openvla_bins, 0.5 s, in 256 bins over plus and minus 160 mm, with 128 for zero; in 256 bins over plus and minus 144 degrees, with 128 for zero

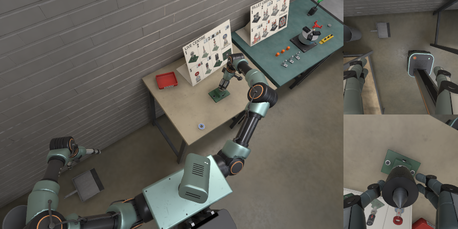R 342 -202 1325, -4 41 91, -52 77 -37, 59, tips 0 -39 145, 12 37 146, -12 37 146. L -432 219 1002, -4 42 91, 89 -40 22, 126, tips 0 75 145, 12 -74 147, -12 -74 147. Base. Camera 1248, 4 -41 -91

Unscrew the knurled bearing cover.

128 128 128 126 150 176 120 128 128 128 128 128 128 128 128 128 128 128 128 128 128 128 255 128 128 128 128 128 128 128 128 128 128 128 128
